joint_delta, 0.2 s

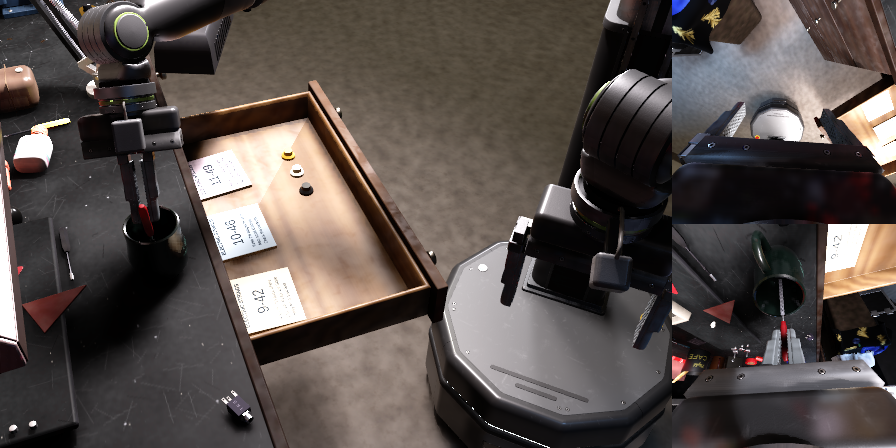R joints 23 47 61 68 -72 126, 592 -511 218, 42 30 -86, -58 82 0, 9. L joints 53 -17 62 -6 -113 23, 601 -14 295, 0 0 -100, 0 -100 0, 110. Torso joints 780. Camera 1065 -46 807, -65 -29 -70, -41 91 0

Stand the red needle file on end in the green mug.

R500496499494504501497
